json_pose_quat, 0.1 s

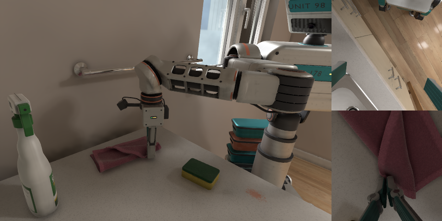R 334 -609 934, -1 2 -100, -98 -21 0, 2. L 488 -84 1083, 0 0 -100, 0 100 0, 144. Camera 882 -575 1309, -93 1 -38, -1 100 5
{"right": {"position": [0.334, -0.609, 0.934], "rotation": [0.004, -0.776, 0.630, 0.008], "gripper": 0.002}, "left": {"position": [0.488, -0.084, 1.083], "rotation": [0.000, 0.002, -1.000, 0.000], "gripper": 0.144}}

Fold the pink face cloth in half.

{"right": {"position": [0.315, -0.613, 0.949], "rotation": [0.055, -0.775, 0.628, -0.048], "gripper": 0.000}}
